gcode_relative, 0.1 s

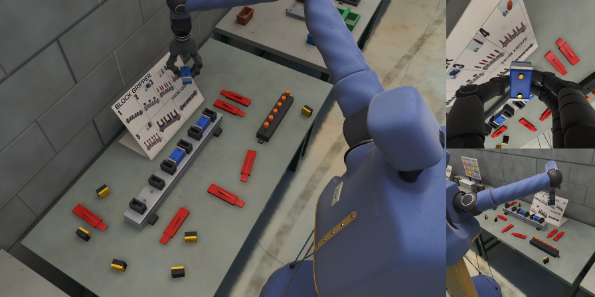R 740 -638 274, 1 -1 -100, -93 -35 -1, 34, tips 0 -29 176, 15 27 178, -15 27 178. Base. Camera 384 485 1379, 10 -57 -82, -98 -18 0

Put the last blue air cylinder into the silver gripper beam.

G91 G1 X2.4 Y25.6 Z-0.1 A0.0 B0.0 C-2.2 S18.6
